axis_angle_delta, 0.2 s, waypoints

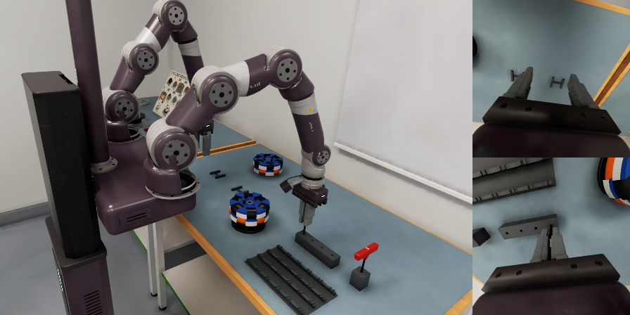R 446 -293 86, 0 0 -100, 1 100 0, 9. L 356 186 163, -1 0 -100, 1 100 0, 70. Base. Camera -246 -859 669, 54 73 -41, 81 -58 4

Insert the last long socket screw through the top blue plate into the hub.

right position: -0.1 0.2 2.5; rotation: 0.26 0.97 0.00 0.3; gripper: 0.0
left position: 0.0 0.0 0.0
base: 0.0 0.0 0.0
